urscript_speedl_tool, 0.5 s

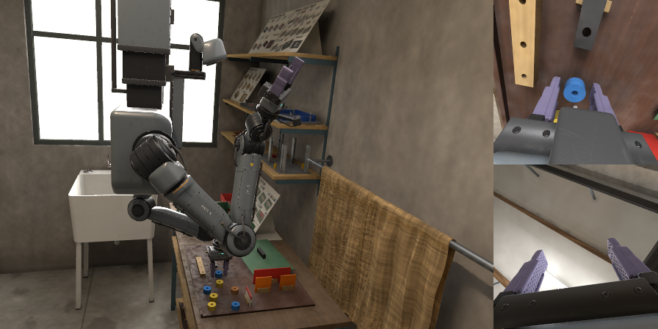R 120 -9 1012, 34 -85 -40, 37 -27 89, 94. L -55 889 1471, 0 100 0, 95 0 31, 48. Base. Camera 914, 2 25 97, 100 -8 0

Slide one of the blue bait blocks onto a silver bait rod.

speedl(in_tool([0.000, 0.000, 0.000, 0.00, 0.00, 0.00]), a=5) # right
rq_move(0) # right
speedl(in_tool([0.002, 0.001, -0.011, 0.00, 0.00, 0.00]), a=5) # left
rq_move(255) # left
set_base([0.000, 0.000, 0.000])
